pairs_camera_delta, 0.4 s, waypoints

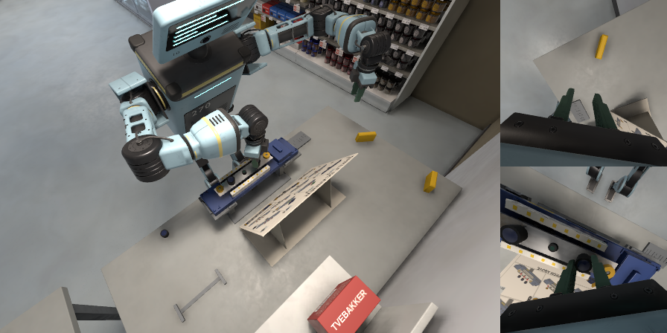R 24 -22 848, 7 56 83, 21 -82 53, 28. L 434 -292 934, 8 55 83, 4 83 -55, 36. Base. Camera 887, -7 -56 -83

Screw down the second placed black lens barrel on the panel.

R: position x=+0 y=+1 z=+2 rotation rx=+4.1 ry=+30.1 rz=+45.6 grip=-28 | L: position x=+0 y=+0 z=+0 | base forward=+0 left=+0 turn_left=+0.0
